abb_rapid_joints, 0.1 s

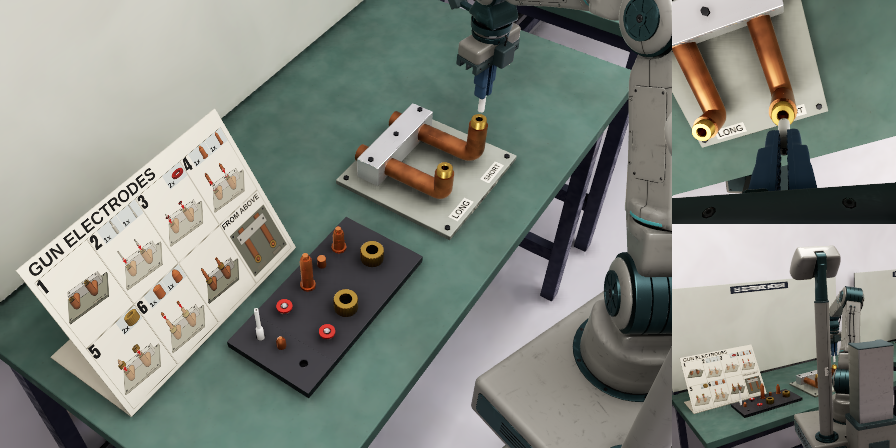R joints 36 25 28 95 -13 64 -10, 553 -127 1019, -1 0 -100, 11 -99 0, 6. Torso joints 486. Camera -264 745 1979, 55 -37 -75, -58 -82 -3
MoveAbsJ [35.6,25.0,28.3,94.8,-13.2,63.7,-9.9], vmax, fine, tool0;
g_MoveTo 5.6;
Set_torso [485.9];

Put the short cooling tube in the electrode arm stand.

MoveAbsJ [35.5,25.1,28.2,95.1,-13.2,63.3,-9.7], vmax, fine, tool0;
g_MoveTo 0.0;
